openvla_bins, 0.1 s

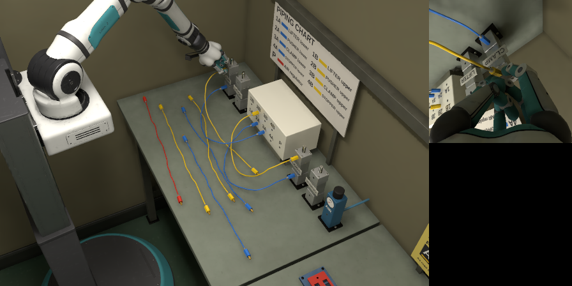R 40 -311 1999, 55 37 74, 73 -64 -23, 24, tips 0 32 90, 16 -5 147, -3 -11 124, 8 -14 107, -16 -5 147. Base. Camera 1398, 0 -68 -73

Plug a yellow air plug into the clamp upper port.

125 129 127 129 129 126 49 128 128 128 128 128 128 128 128 128 128 128 128 128 128 128 128 128 128
